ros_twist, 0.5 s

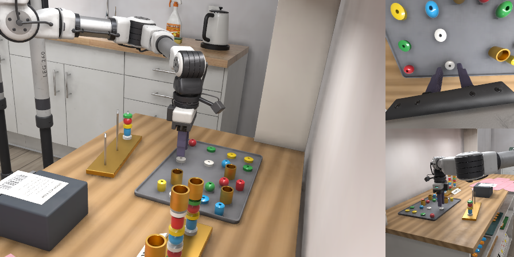R 719 129 44, 0 1 -100, 39 -92 -1, 35. Base. Camera 1141 -587 436, -45 81 -37, 85 52 9

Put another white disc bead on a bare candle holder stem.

twist: {linear: {x: 0.000, y: -0.001, z: -0.043}, angular: {x: 0.00, y: 0.00, z: 0.00}}
gripper: {position: 0.035}
cmd_vel: {linear: {x: 0.000, y: 0.000}, angular: {z: 0.000}}
